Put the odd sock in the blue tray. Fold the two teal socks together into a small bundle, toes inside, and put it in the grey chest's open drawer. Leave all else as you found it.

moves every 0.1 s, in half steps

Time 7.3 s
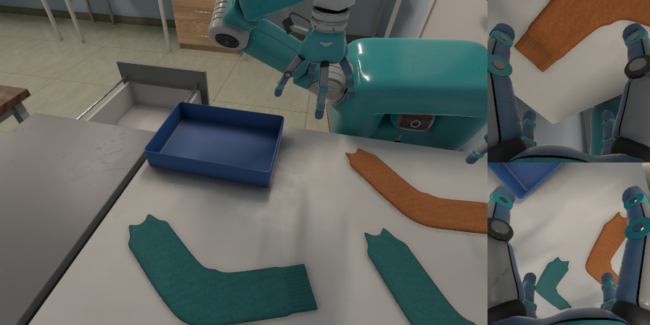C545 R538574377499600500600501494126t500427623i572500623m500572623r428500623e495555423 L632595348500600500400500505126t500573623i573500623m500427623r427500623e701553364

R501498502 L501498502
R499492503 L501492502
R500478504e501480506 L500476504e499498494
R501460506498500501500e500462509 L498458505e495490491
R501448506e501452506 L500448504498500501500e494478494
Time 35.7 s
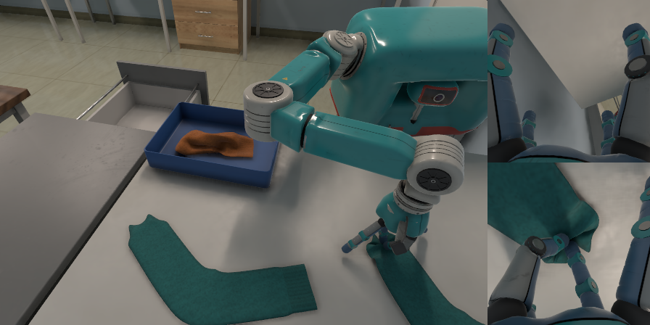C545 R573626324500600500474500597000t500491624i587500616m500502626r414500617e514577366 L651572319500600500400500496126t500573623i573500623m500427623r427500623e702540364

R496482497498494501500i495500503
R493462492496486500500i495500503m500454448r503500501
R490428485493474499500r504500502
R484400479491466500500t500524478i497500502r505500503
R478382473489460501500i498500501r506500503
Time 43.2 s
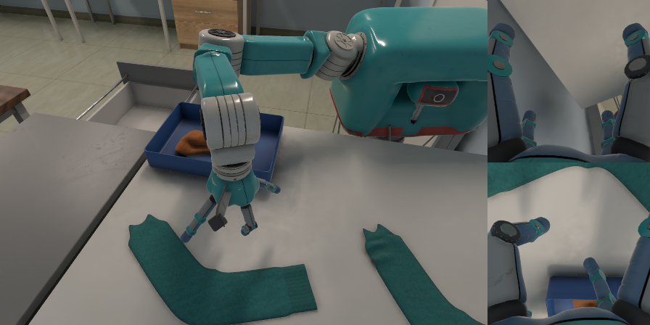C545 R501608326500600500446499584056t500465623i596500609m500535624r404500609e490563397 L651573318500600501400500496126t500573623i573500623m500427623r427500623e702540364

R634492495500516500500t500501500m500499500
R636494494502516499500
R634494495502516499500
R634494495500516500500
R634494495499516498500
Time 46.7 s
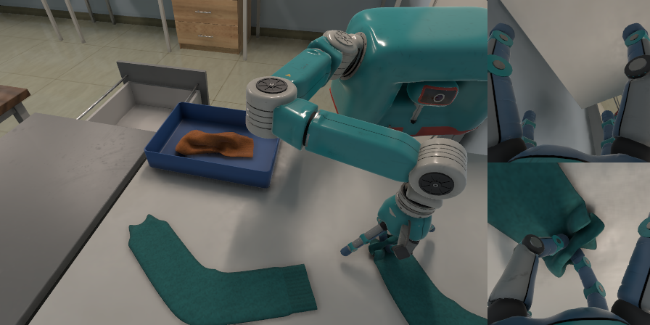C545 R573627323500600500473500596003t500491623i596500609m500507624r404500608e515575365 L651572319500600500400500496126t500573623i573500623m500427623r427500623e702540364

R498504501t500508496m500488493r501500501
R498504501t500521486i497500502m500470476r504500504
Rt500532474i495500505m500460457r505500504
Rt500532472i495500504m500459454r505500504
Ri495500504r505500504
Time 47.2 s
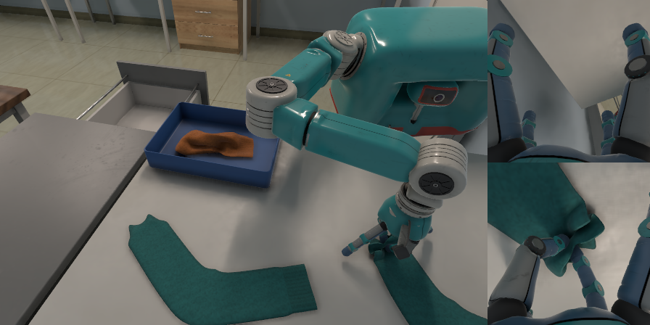C545 R573627323500600500473500596000t500491623i592500612m500505623r409500612e515575365 L651572319500600500400500496126t500573623i573500623m500427623r427500623e702540364

Ri495500504r505500504
Ri494500504r506500504
Ri494500504r506500504
Ri494500504
R500496500500500500500i494500503r505500503
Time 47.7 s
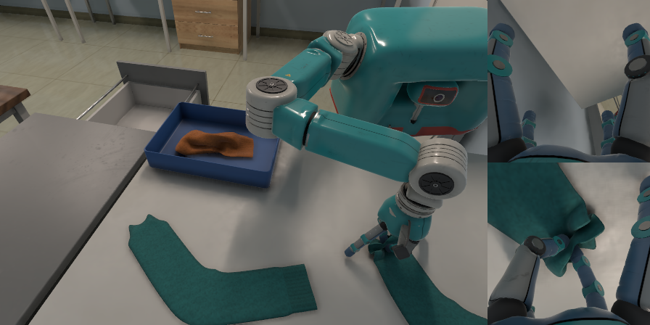C545 R573627323500600500473500596000t500492623i584500618m500505623r416500618e515575365 L651572319500600500400500496126t500573623i573500623m500427623r427500623e702540364

R496484497498494501500i495500503
R493468495496486500500
R490444490493478499500i496500502r502500501
R488428486493474499500i498500501r502500501
R488432486494476501500
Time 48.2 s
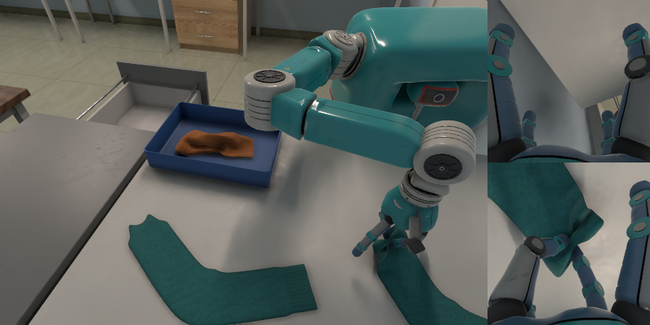C545 R571617321500600496460504592000t500491623i578500621m500505623r420500620e514570366 L651572319500600500400500496126t500573623i573500623m500427623r427500623e702540364

R491448491496480500500i499500500r502500501
R495468496497488499500
R497486499498496501500i499500500
Ri498500501
Rr501500500
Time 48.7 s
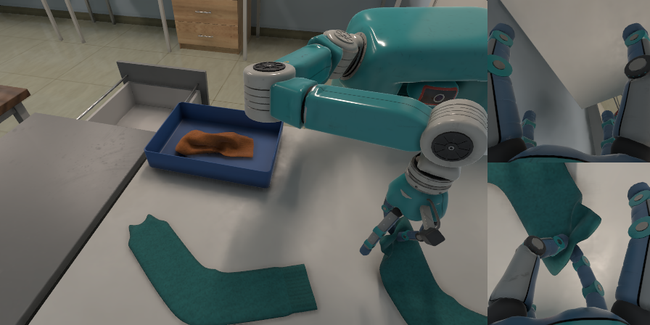C545 R570610319500600494451505587000t500491623i576500622m500505623r422500621e514567367 L651572318500600500400500496126t500573623i573500623m500427623r427500623e702540364

hold
Rr501500500
Rr502500501
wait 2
R495472496497490499500
R488444491494480501500
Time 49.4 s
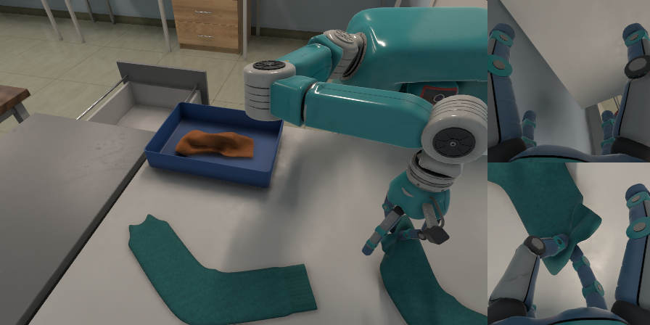C545 R569606318500600493447507585000t500491623i575500622m500505623r425500622e514566367 L651573318500600500400500496126t500573623i573500623m500427623r427500623e702540364

R477416483490470503500
R465400478489462506500
R447394474488460507500
R432400471489462508500
R415414469490464510500e487458526
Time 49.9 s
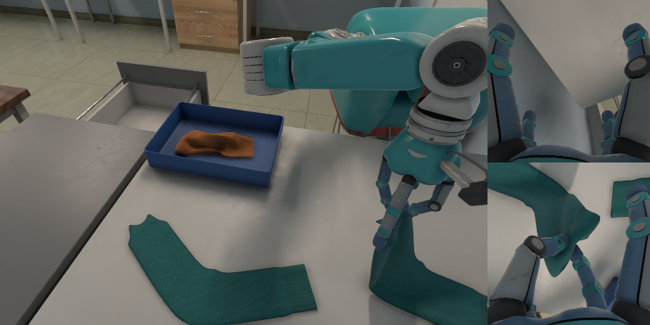C545 R556581311498599483422509562000t500491623i575500622m500505623r425500622e513556370 L651572319500600500400500496126t500573623i573500623m500427623r427500623e702540364

R403430469491468512500e481458533
R393446472491474512500m500460455
R388460474491478512500
R385468474492482514500
R385472474493484513500
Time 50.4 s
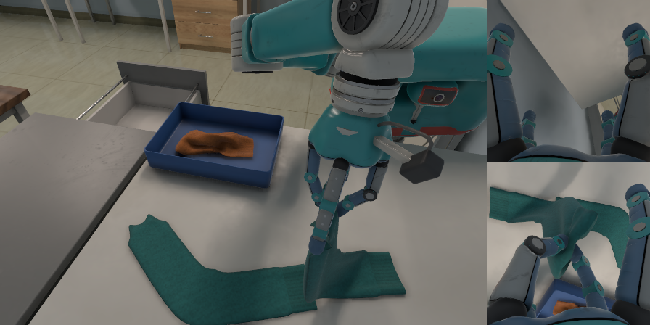C545 R526569303492597475410504544000t500491623i575500622m500505623r425500622e509550377 L651572319500600500400500496126t500573623i573500623m500427623r427500623e702540364

R386478475493484513500
R383484477495486512500
R383494482497490511500
R389508488498496508500
R392526495498502505500
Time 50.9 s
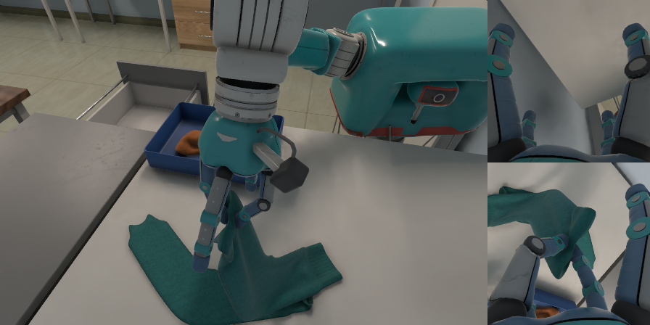C545 R495569299486595472407497536000t500491623i575500622m500505623r425500622e507550378 L651572319500600500400500496126t500573623i573500623m500427623r427500623e702540364

R395540500501506502500
R405552506503512501500
R414560510504516498500
R421564518504518495500
R427568524506518494500
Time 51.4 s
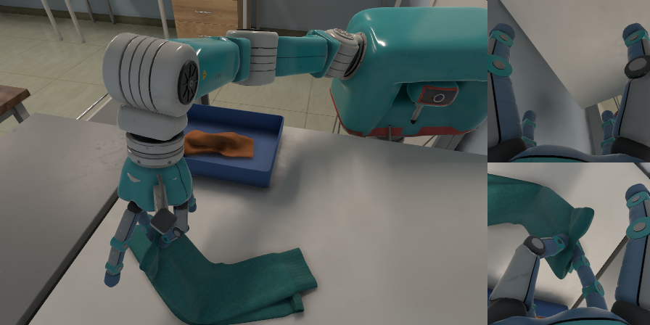C545 R471585302486596478412498547000t500491623i575500622m500505623r425500622e506555377 L651572319500600500400500496126t500573623i573500623m500427623r427500623e702540364

R434568529506518494500
R443570533508518493500
R451568543509518491500
R460568547510518490500
R467566552510518490500
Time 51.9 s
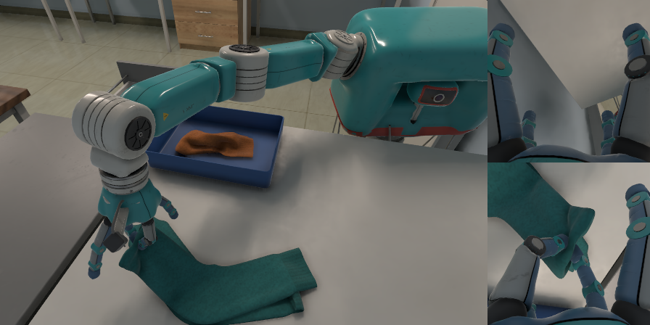C545 R458605312490599488421500561000t500491623i575500622m500505623r425500622e502564379 L651572319500600500400500496126t500573623i573500623m500427623r427500623e702540364

R473566556512518489500
R476564556512516489500
R479560553512516489500
R481550545510514490500
R485536535508510493500
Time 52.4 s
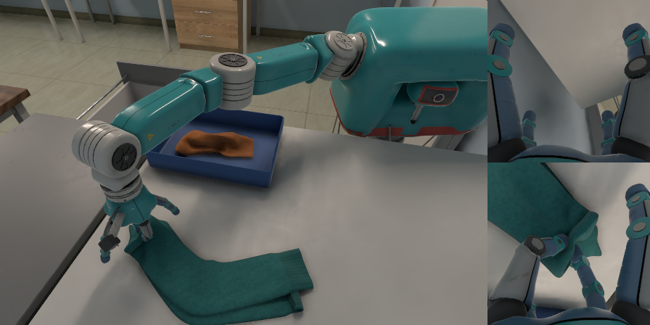C545 R453621326499600499431500572000t500491623i575500622m500505623r425500622e496571384 L651572319500600500400500496126t500573623i573500623m500427623r427500623e702540364

R493518520505506497500
R498504508502502499500
hold
R501496502
hold
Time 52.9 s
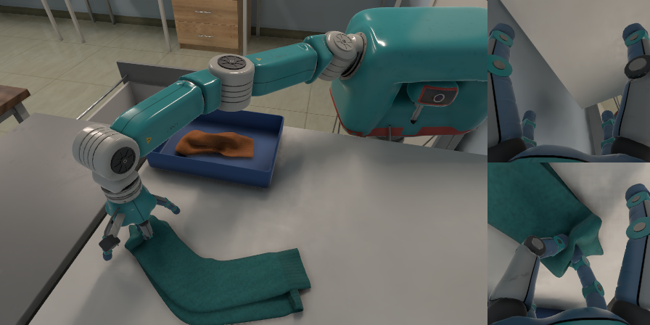C545 R452622327500600500432500573000t500491623i575500622m500505623r425500622e496573385 L651572319500600500400500496126t500573623i573500623m500427623r427500623e702540364

hold
R504498503500506500500t500531473i501500500m500460456
R507496505500510500500t500519484i506500497m500473474r495500497
Rt500493497i514500492m500500494r486500492
Rt500470500i515500491m500534501r486500492
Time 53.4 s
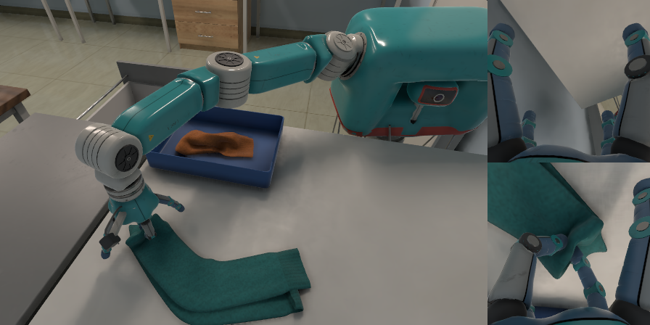C545 R453622328500600500435499576004t500488621i584500618m500505620r416500618e494572387 L651572319500600500400500496126t500573623i573500623m500427623r427500623e702540364

Rt500469501m500540501r489500493
Rt500473501i508500493m500536502r490500492
Rt500490500m500517500
Rm500505500
Rt500501500i502500498
Ri502500498
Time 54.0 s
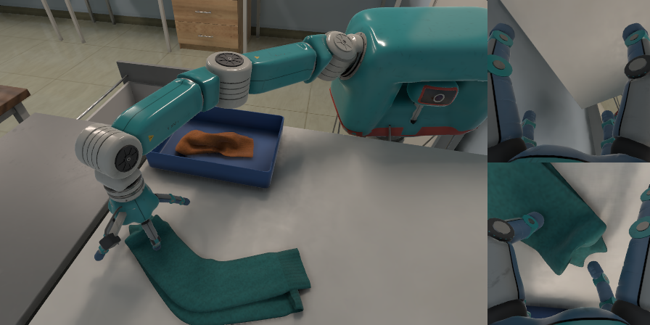C545 R453622328500600500435499576071t500458623i590500614m500542623r404500608e494572387 L651572319500600500400500496126t500573623i573500623m500427623r427500623e702540364

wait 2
Ri506500495m500499500
R501506502t500505500m500495500
R502516499
R502522499500502500500t500505500i503500497m500495500
R503520501t500505500m500495500
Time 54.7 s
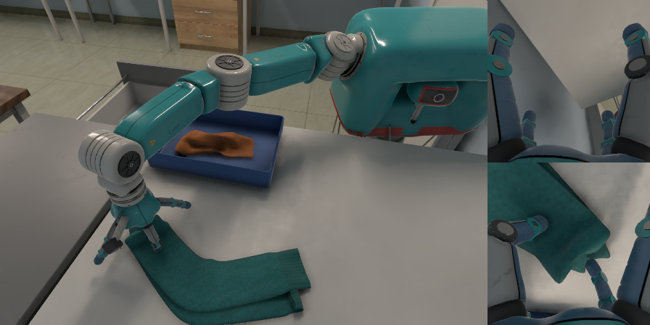C545 R453626328500600501435499576062t500463623i595500609m500538623r404500608e494574387 L651572319500600500400500496126t500573623i573500623m500427623r427500623e702540364

R501512502t500505500m500495500
Rt500505500m500495500
Rt500505500m500495500
Rt500505500m500495500
Rt500505500m500495500
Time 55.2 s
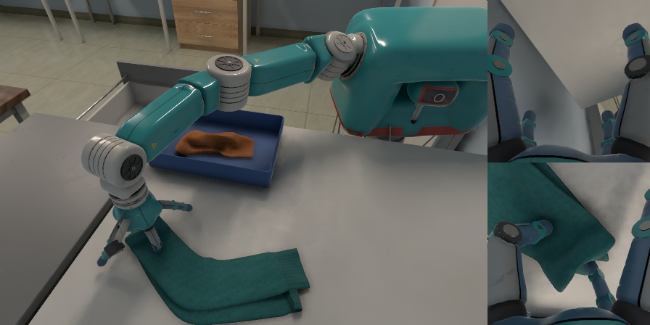C545 R454627327500600500435500576049t500469623i593500611m500531623r404500608e494574388 L651572319500600500400500496126t500573623i573500623m500427623r427500623e702540364

Rt500504500m500495500
Rt500504500m500495500
Rt500504500m500495500
Rt500504500m500495500
Rt500504500m500495500
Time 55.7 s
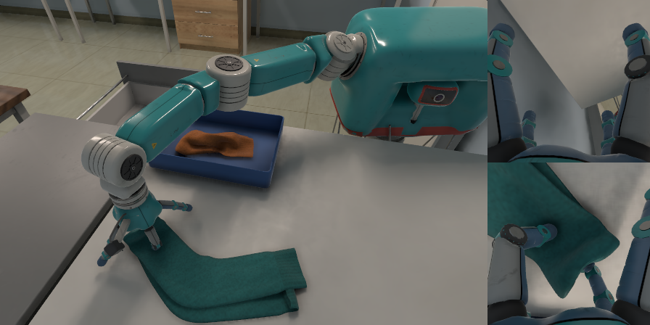C545 R454627327500600500436500576036t500475623i593500611m500524623r404500608e494574388 L651572319500600500400500496126t500573623i573500623m500427623r427500623e702540364

Rt500504501m500495500
Rm500495500
Rt500504501m500495500
Rt500504500m500495500
R497504504t500505500m500495500
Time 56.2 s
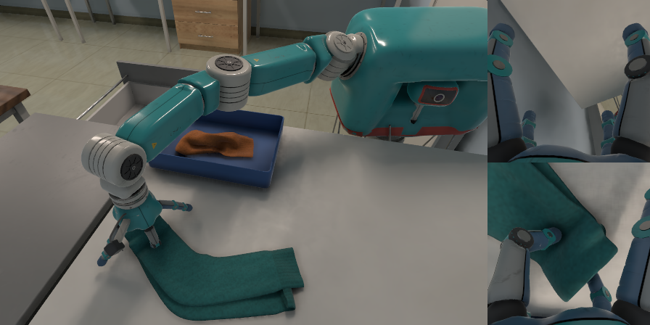C545 R454627327500600500435500576023t500481623i593500611m500518623r404500608e494574388 L651572319500600500400500496126t500573623i573500623m500427623r427500623e702540364

Rt500504500m500495500
Rt500504501m500495500
Rt500504501m500495500
Rt500504501m500494500
Rt500505500m500494499
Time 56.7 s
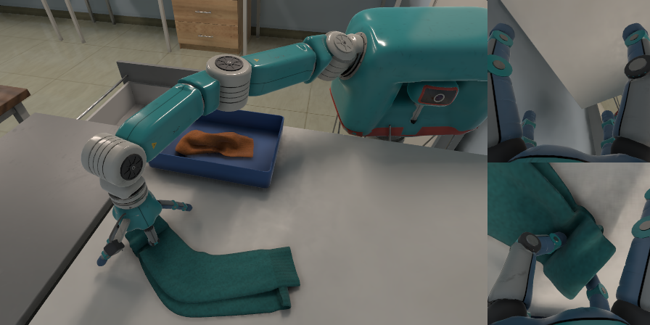C545 R454626327500600500436500576010t500488623i593500611m500511624r404500608e494574388 L651572319500600500400500496126t500573623i573500623m500427623r427500623e702540364

Rt500505500m500494499
Rt500505500m500493499
Rt500499500
Rt500502499m500495498
Rt500516491i501500499m500476484r502500502
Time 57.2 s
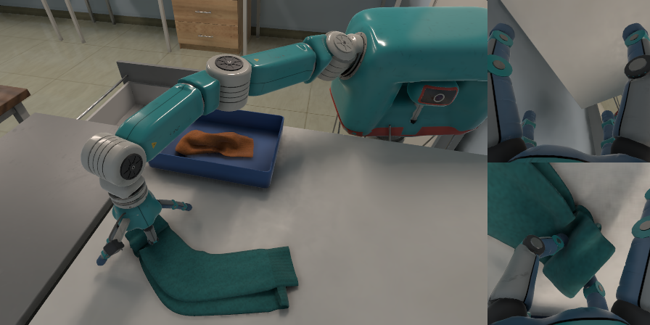C545 R454626327500600500436500576004t500491623i593500611m500508624r404500608e494574388 L651572319500600500400500496126t500573623i573500623m500427623r427500623e702540364

Rt500527481i499500501m500464467r504500504
R499504503t500532473i496500503m500459454r505500504
Ri495500504r505500504
Ri495500504r505500504
Ri495500504r505500504
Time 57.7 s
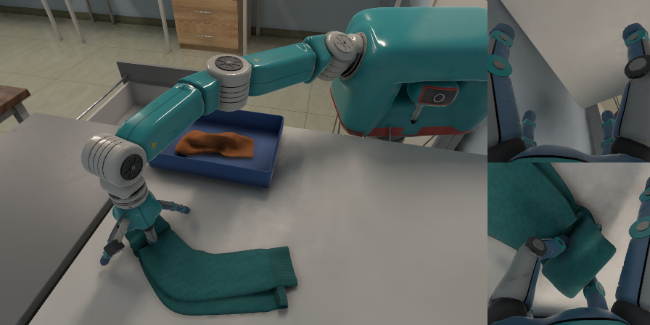C545 R454626327500600500436500576000t500493623i588500616m500507623r410500614e494574388 L651572319500600500400500496126t500573623i573500623m500427623r427500623e702540364

Ri497500502r506500504
R500496500500500500500i498500501r506500504
R506480494r505500503
R517462489500498500500i497500502r505500503
R528440480498494501500i496500502
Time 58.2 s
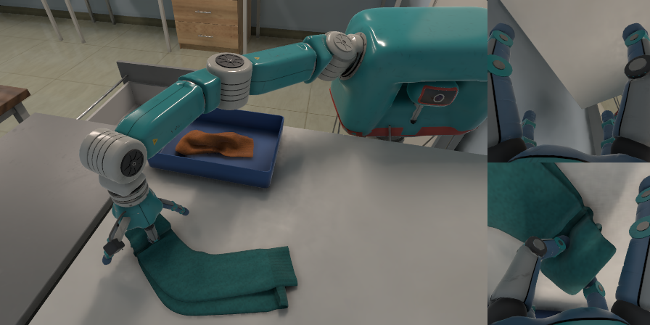C545 R456621325500600500435500576000t500493623i584500618m500507623r418500619e494573387 L651572318500600500400500496126t500573623i573500623m500427623r427500623e702540364

R538426474496490502500r503500502
R552434470494478506500r502500501
R564452467493464508500i497500501
R573478462493456508500i496500502
R574498455496454505500i496500502r501500500
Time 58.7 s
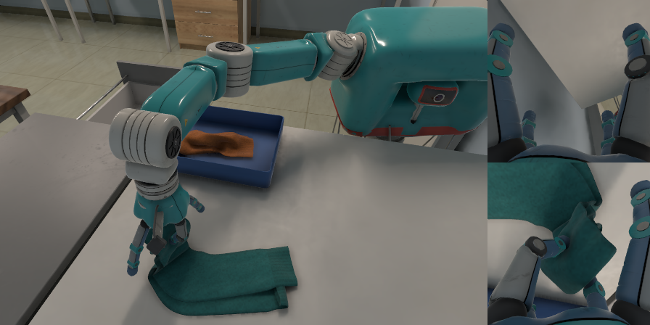C545 R471610316495600494416499554000t500493623i578500621m500506623r421500621e495566388 L651572319500600500400500496126t500573623i573500623m500427623r427500623e702540364

R570522453502456499500i497500502
R558540457507462496500i498500501r502500501
R536546474509476495500r503500501
R513542491508490493500
R501526502506498494500m500460456
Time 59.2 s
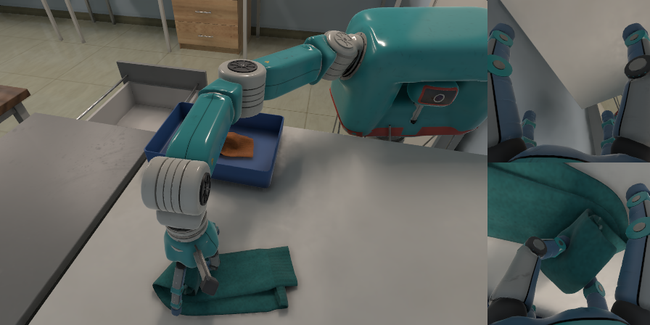C545 R482620308500600499406500533000t500493623i575500622m500506623r425500622e501572378 L651572319500600500400500496126t500573623i573500623m500427623r427500623e702540364

hold
hold
hold
R498482501t500530474
R500464500t500520483i505500498m500470471r495500498
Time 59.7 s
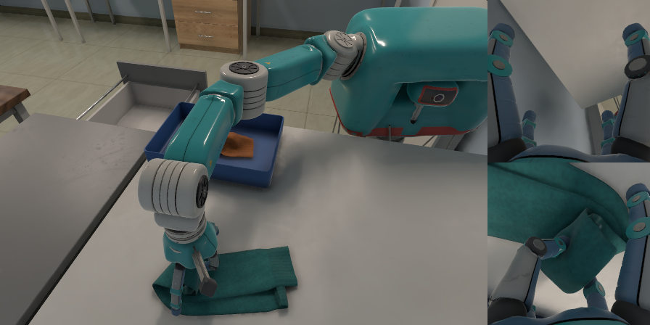C545 R481619308500600500406500534000t500493623i575500622m500506623r425500622e502572377 L651572318500600500400500496126t500573623i573500623m500427623r427500623e702540364

R512438500500496500500t500495496i512500494m500497492r486500492
R526424502500490500500t500476500i519500488m500528500
R564438501500476500500t500469502i515500489m500534501r486500491
R604466498500460500500t500472502m500533503r489500492
R624494498500454500500t500487500i505500495m500516500
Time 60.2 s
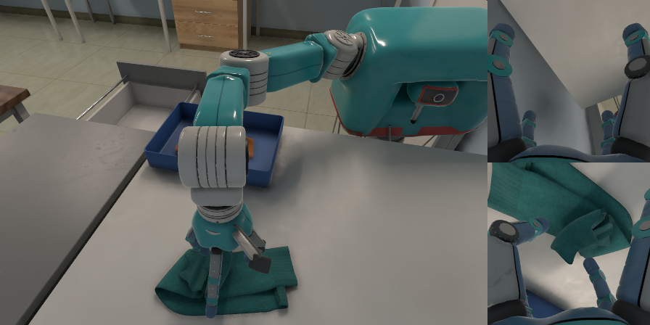C545 R498606307500600500401500512062t500461623i593500611m500537623r406500610e502566378 L651572319500600500400500496126t500573623i573500623m500427623r427500623e702540364

R621518500500454500500t500497500i503500497m500505500
R590550501500466500500i503500497
R553574501499480498500i502500498m500499500
R522572502501492497500i502500498
R505552502
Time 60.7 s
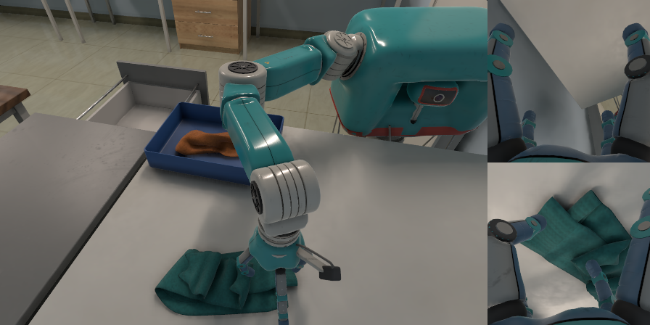C545 R515621306500600500400500490065t500461623i592500612m500539623r404500609e502572377 L651573318500600500400500496126t500573623i573500623m500427623r427500623e702540364

R501526502500500500500i502500498
Ri504500496
hold
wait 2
R498498501t500504500m500496500
R503508501t500505500m500495500
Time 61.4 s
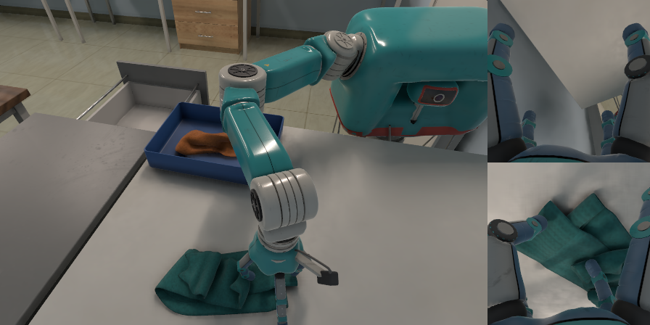C545 R515623306500600500400500490061t500463623i592500612m500537623r404500609e502573377 L651572319500600500400500496126t500573623i573500623m500427623r427500623e702540364

R505518502t500505500
R504518503t500505500m500495500
R502514504t500505500m500495500
R502510504t500505500
Rt500505500m500496501
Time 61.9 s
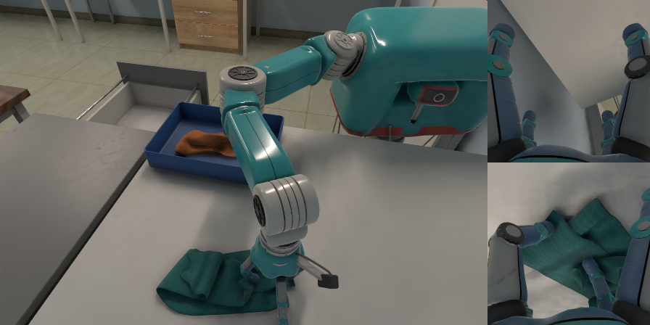C545 R515627307499600500400499490048t500471623i592500612m500532622r404500609e502575377 L651572319500600500400500496126t500573623i573500623m500427623r427500623e702540364

R501506502t500505500m500496501
Rt500505500
Rt500505500m500496501
R501504502t500505500m500496500
Rt500505500m500496500
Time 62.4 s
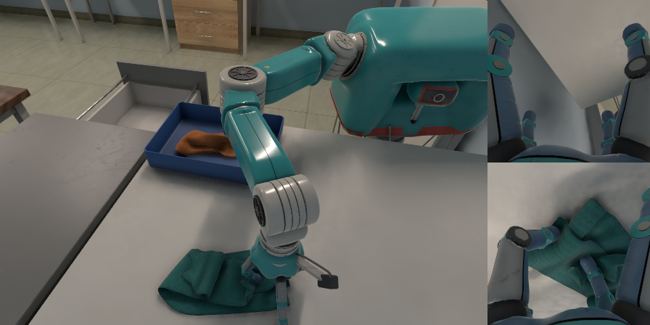C545 R515627306499600500400499490037t500478623i592500612m500528623r404500609e502575377 L651572319500600500400500496126t500573623i573500623m500427623r427500623e702540364

Rt500505500m500496500
Rt500505500
Rt500505500m500497501
Rt500505500m500497501
Rt500505500m500497501
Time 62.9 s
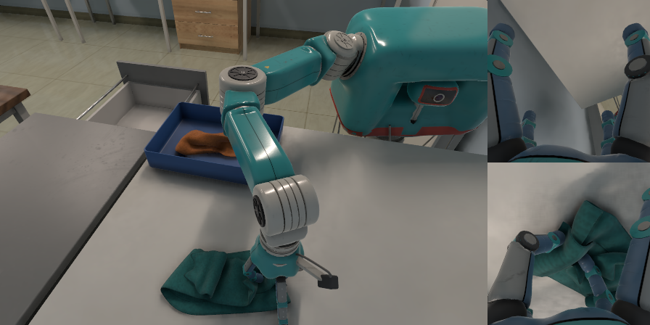C545 R515627306500600500400500490025t500486623i592500612m500524623r404500609e502575377 L651572319500600500400500496126t500573623i573500623m500427623r427500623e702540364

Rt500505500m500496501
Rt500505500m500496501
Rt500505500m500496501
Rt500505500m500496500
Rt500505500m500495500
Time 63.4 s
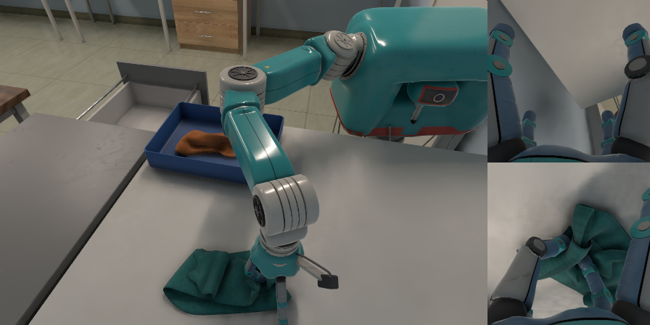C545 R515626306500600500400500490013t500493624i592500612m500520623r404500609e502575377 L651572319500600500400500496126t500573623i573500623m500427623r427500623e702540364

Rt500506499
Rt500506499m500496500
R501504502t500506499m500501500
Rt500507496m500490496
Rt500519486i502500499m500472484r502500502
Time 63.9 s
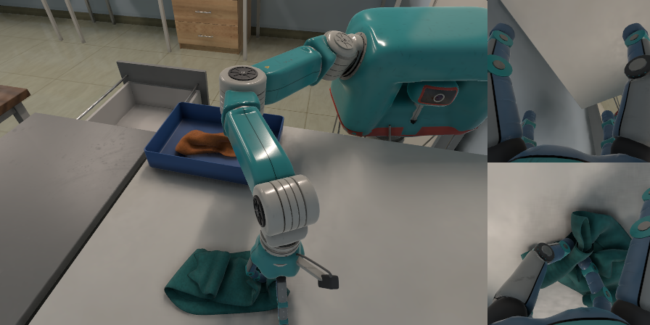C545 R515627306500600500400500490006t500499623i592500612m500518622r404500609e502575377 L651572319500600500400500496126t500573623i573500623m500427623r427500623e702540364

Rt500527474i499500501m500460468r505500504
Rt500528472i496500503m500459464r507500506
Ri494500504m500460465
Ri495500504r505500504
Rt500527474i494500504r505500503
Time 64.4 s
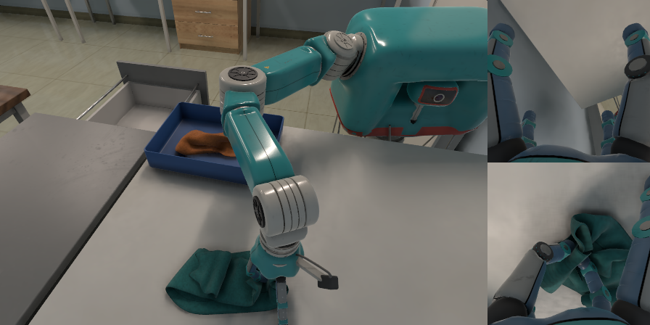C545 R515627306500600500400500490003t500500622i587500616m500516621r412500615e502575377 L651572319500600500400500496126t500573623i573500623m500427623r427500623e702540364

Ri494500504r504500503
Ri497500502
R496492502i497500501r504500502
R487472500r501500501
R475450500i498500501r501500500
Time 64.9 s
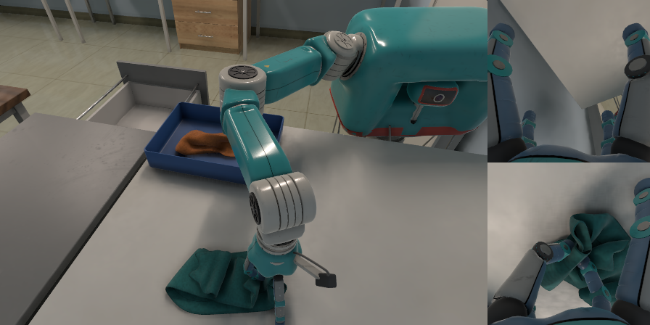C545 R514623306500600500400500490002t500500622i581500619m500516621r416500618e502574377 L651573318500600501400500496126t500573623i573500623m500427623r427500623e702540364

R463428500499502498500i496500502r502500501
R453418498i495500502r502500501
R439426497496504502500i496500502r504500502
R426442497495504503500i497500501m500461466
R410468499493504504500
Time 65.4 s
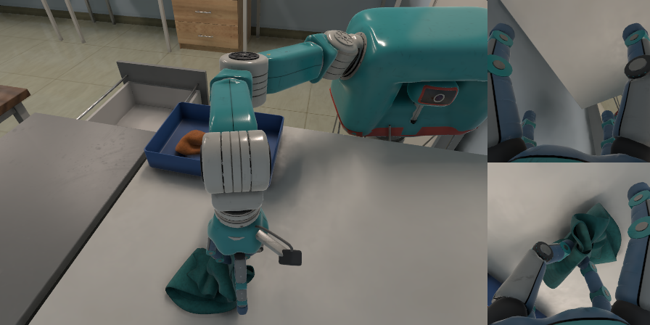C545 R498606305500600498400499493002t500500622i576500622m500516621r420500620e502567378 L651572319500600500400500496126t500573623i573500623m500427623r427500623e702540364

R408494498493504504500r503500501
R412520498497506504500
R426536497503506501500r503500501
R449542498505504497500
R472536499507502496500
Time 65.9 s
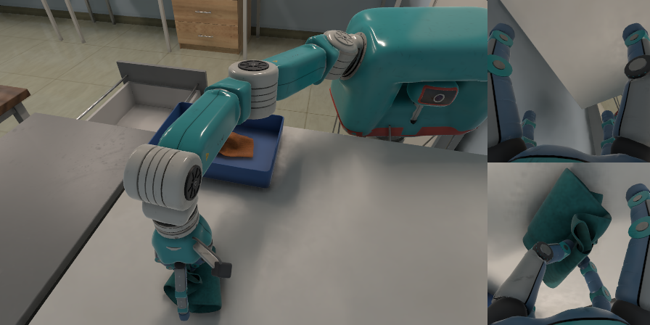C545 R479614305500600499400500497002t500500622i575500622m500516621r424500621e507569373 L651572318500600500400500496126t500573623i573500623m500427623r427500623e702540364

R489518501
hold
R497496504
hold
hold
hold
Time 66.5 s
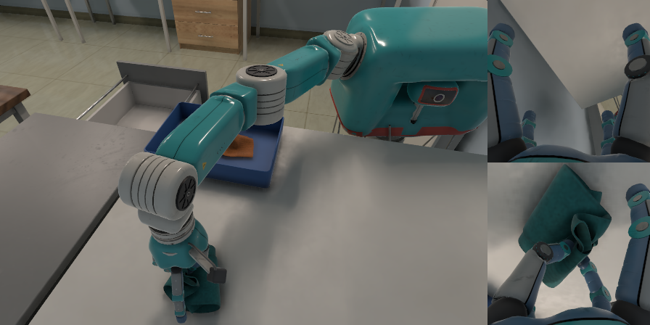C545 R478615305500600500400500497002t500500622i575500622m500516621r424500621e511570369 L651572318500600500400500496126t500573623i573500623m500427623r427500623e702540364

R501484502500504500500m500462467
R501468502500512500500t500509493i506500498m500476487r495500498
R501454502500526500500t500474507i514500492m500519507r488500494
R500448504500540500500t500436504i515500491m500553503r483500490e542470477
R505456504500552500500t500432499m500562499r486500490e530474484
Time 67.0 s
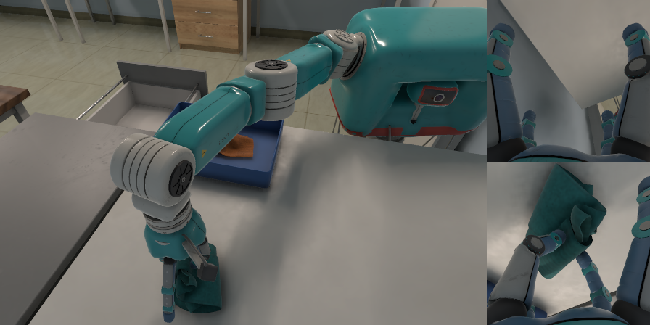C545 R478607305501600500401501516045t500473629i586500616m500532628r413500616e516565366 L651572319500600500400500496126t500573623i573500623m500427623r427500623e702540364

R505470504500558500500t500452493i510500493m500543494r490500492e504486500
R502486504500562500500t500481494m500517495e496496505
R504496503502564499500t500495498e490500508
R507498501502564499500i502500498e479500516 Le500496500
R505500504500564500500t500501500
